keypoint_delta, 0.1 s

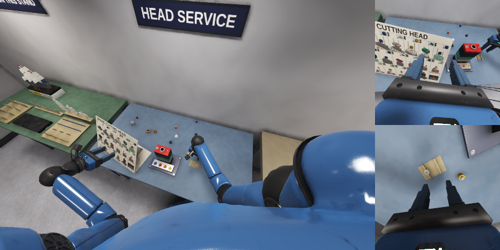R 60 879 364, 0 100 0, -82 0 57, 42. L -441 644 293, 39 57 72, 88 0 -48, 64. Base. Camera 1745, 0 80 60, 100 0 0

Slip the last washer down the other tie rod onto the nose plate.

R511519473502501504497501496 L500500500 B500500500
